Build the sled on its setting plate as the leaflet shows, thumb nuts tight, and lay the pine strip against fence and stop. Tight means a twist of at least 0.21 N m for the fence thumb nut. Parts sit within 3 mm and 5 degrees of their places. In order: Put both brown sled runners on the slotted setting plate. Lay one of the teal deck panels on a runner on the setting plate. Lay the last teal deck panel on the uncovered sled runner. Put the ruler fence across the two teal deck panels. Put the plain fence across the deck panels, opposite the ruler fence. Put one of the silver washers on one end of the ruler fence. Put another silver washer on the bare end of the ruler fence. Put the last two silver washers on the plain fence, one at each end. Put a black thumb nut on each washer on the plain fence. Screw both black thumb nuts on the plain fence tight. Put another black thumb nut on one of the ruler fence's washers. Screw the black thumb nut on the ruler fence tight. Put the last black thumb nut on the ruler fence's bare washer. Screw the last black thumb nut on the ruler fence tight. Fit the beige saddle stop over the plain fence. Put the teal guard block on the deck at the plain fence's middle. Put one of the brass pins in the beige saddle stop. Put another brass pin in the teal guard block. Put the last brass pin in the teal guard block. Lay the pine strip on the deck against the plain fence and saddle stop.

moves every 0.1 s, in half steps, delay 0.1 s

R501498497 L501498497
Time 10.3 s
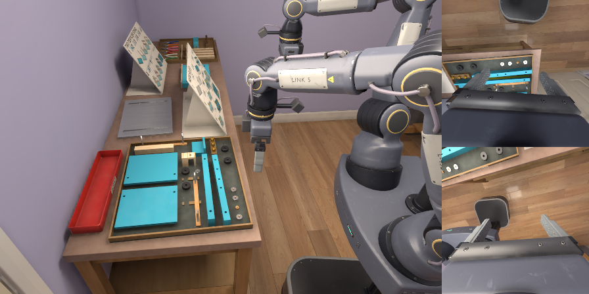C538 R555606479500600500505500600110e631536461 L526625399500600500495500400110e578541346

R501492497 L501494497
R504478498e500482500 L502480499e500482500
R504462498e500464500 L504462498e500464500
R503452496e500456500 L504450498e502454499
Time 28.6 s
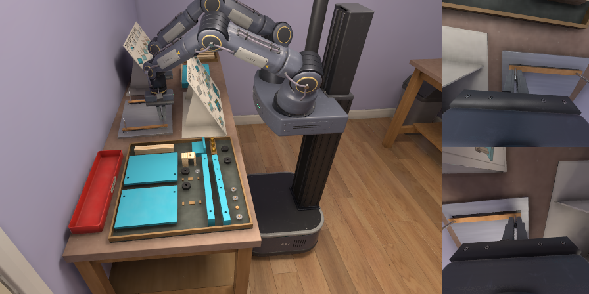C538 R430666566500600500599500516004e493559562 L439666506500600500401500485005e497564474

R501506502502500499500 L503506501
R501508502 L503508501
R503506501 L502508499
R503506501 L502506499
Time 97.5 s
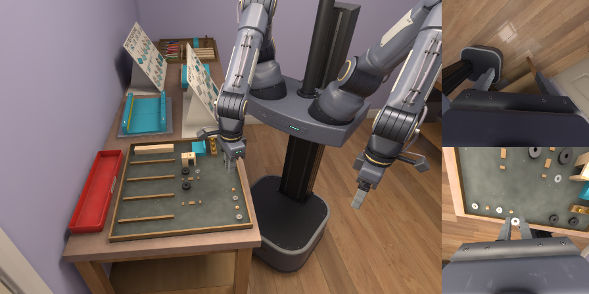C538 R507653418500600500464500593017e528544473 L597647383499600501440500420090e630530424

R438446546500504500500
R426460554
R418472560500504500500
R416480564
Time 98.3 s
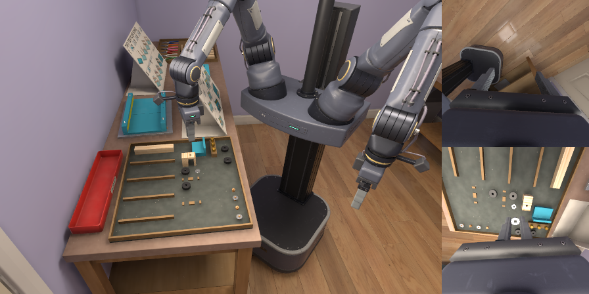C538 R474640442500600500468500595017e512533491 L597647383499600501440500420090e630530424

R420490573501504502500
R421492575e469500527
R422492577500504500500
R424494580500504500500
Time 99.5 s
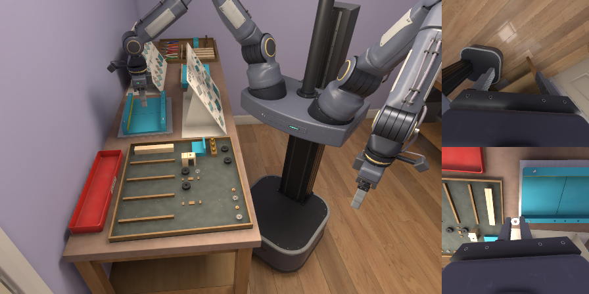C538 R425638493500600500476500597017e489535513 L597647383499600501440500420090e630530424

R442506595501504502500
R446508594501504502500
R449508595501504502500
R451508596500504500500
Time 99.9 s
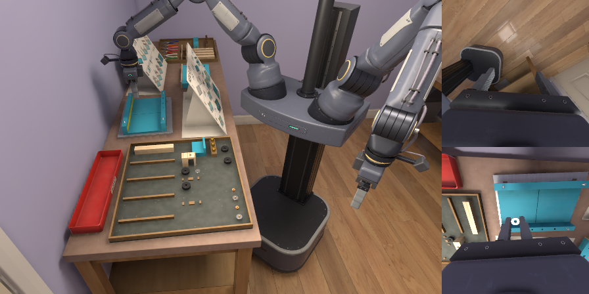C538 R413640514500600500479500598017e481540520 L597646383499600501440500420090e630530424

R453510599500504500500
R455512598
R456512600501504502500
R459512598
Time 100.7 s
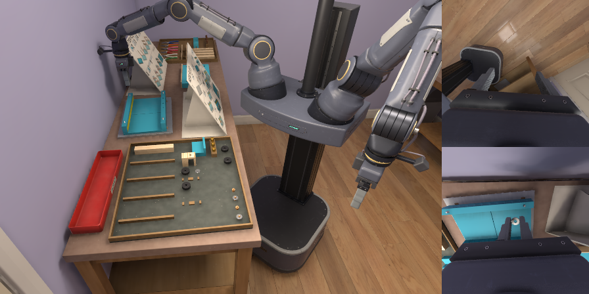C538 R393647555500600500484500599017e465559538 L597646383499600501440500420090e630530424

R492550524
R499530507
hold
hold
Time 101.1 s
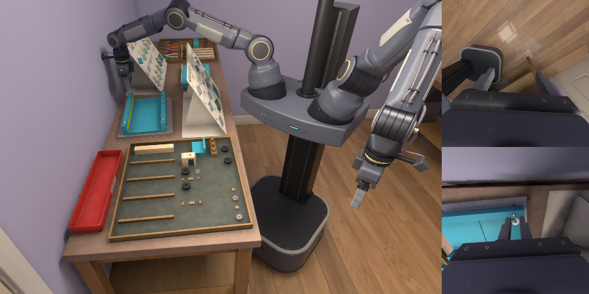C538 R390656561499600500485500599017e461568542 L596646383500600501440500420090e630530424

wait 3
R504498498
R505498497
hold
hold
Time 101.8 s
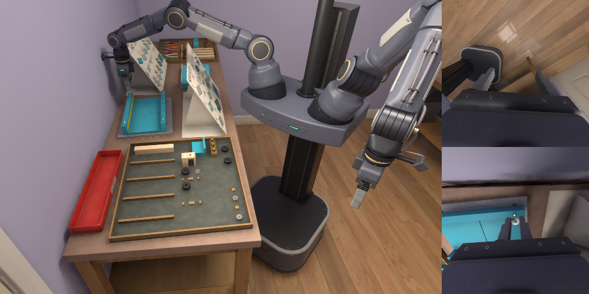C538 R391656560499600500485500599017e461567542 L596646383500600501440500420090e630530424

hold
R502500499
R499504498501500497500
R499506498
R500508500
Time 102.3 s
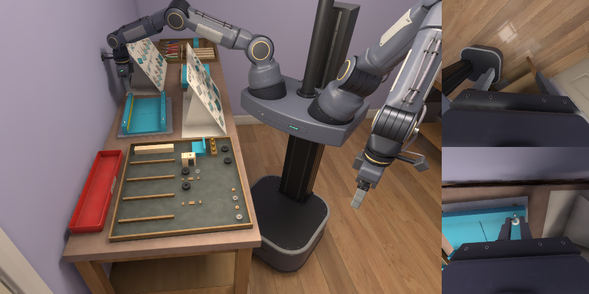C538 R390656560501600500485500599017e461568542 L597646383499600501440500420090e630530424

R502508499
R502510499
R502510499
R503508501500498500500
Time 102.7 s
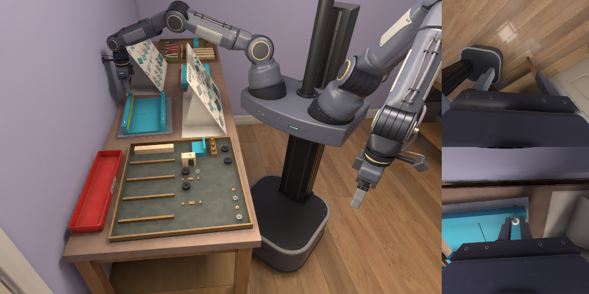C538 R390659560501600500485500599017e460570542 L597646383499600501440500420090e630530424

R503508501
R503510501
R503510501
R503508501
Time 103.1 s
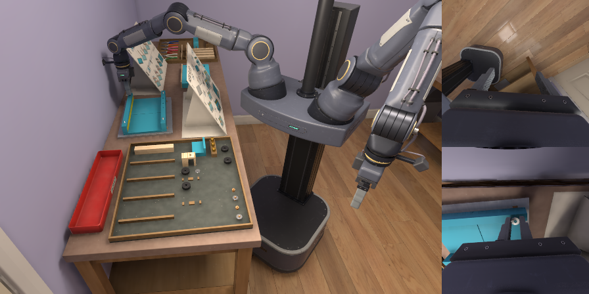C538 R390661560501600500484500599017e460572542 L597646383500600501440500420090e630530424

R503508501
R503510501
R503510501
R502508499
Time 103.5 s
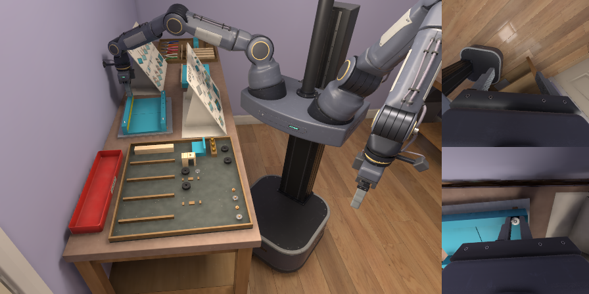C538 R390664560501600500484500599017e459573542 L597646383500600501440500420090e630530424

R502506499
hold
R503498501
hold
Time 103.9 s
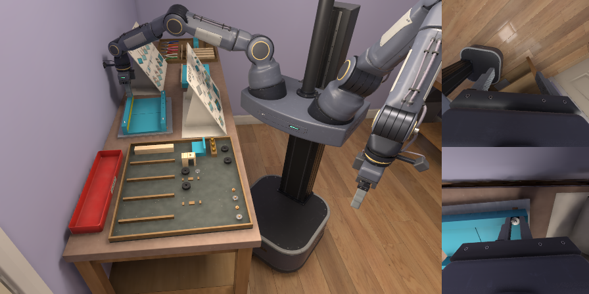C538 R390664560501600500484500599017e459573542 L597646383499600501440500420090e630530424

hold
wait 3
R503498501500500500515
R503498501500500500511
hold
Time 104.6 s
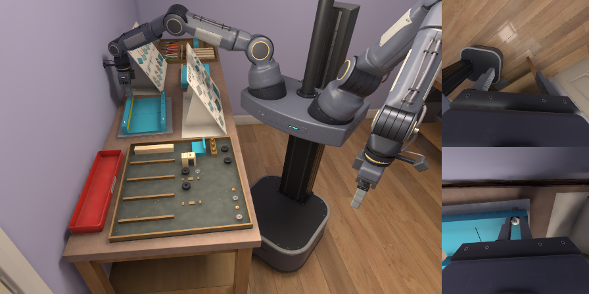C538 R390664560501600500484500599017e459573542 L597646383500600501440500420090e630530424

hold
hold
hold
hold
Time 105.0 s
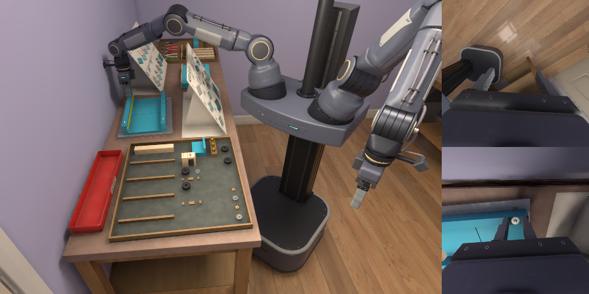C538 R390664560501600500484500599028e459573542 L597646383500600501440500420090e630530424

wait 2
R502472499
R502446499
R503426501
R504422500
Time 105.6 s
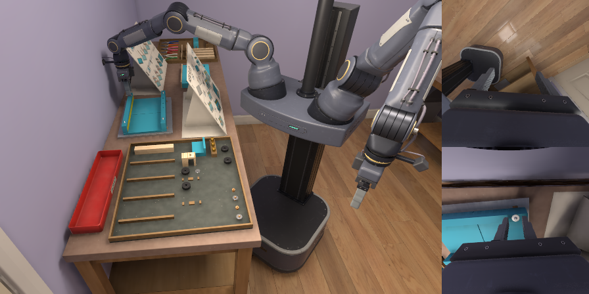C538 R390659560501600500484500599028e460570542 L596646383500600501440500420090e630530424

R506416495
R513418485
R528424466
R543438447500498500500
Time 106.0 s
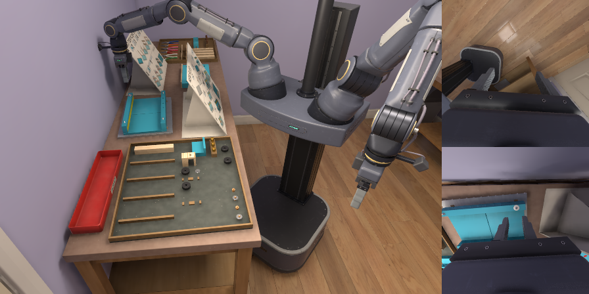C538 R391642558501600500484500599028e464560541 L596646383500600501440500420090e630530424

R556460432
R564480422500496500500
R569492414
R569496414500496500500
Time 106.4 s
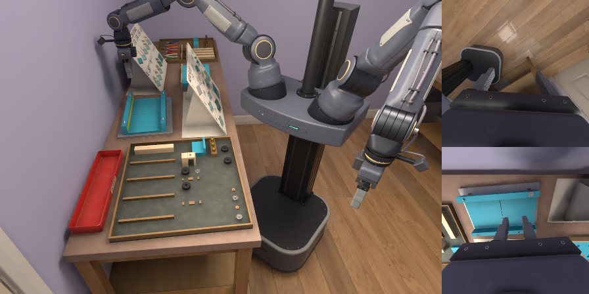C538 R402633544500600500482500598028e475545535 L597646383500600501440500420090e630530424

R568498417
R568498417499496498500
R569498414
R567498415500496500500
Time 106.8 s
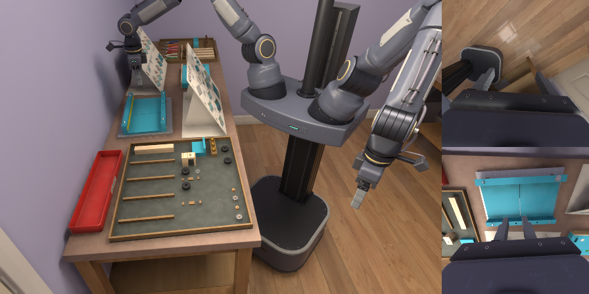C538 R417633526500600501480500598028e485535530 L597646383500600501440500420090e630530424

R568498413500496500500
R569500414
R567500415500498500500
R568498417499496498500e529486472
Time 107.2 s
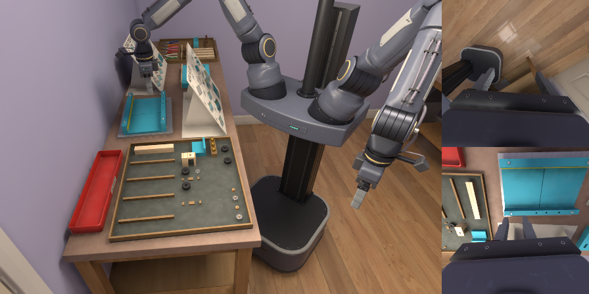C538 R432633507500600501477499597028e493529526 L597647383500600501440500420090e630530424

R569498414499496498500
R569500414500496500500
R567500415500496500500
R567498418
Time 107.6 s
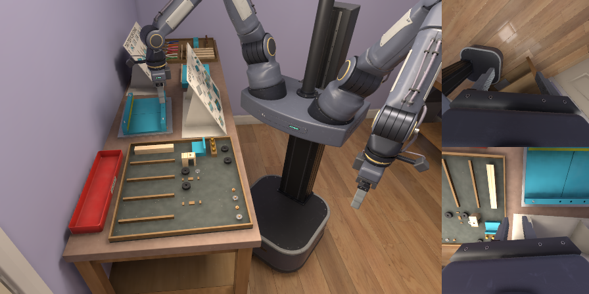C538 R447633488500600501475499597028e499526520 L597647383499600501440500420090e630530424

R567498418497496499500
R567500415
R567500415500496500500
R569498414500496500500
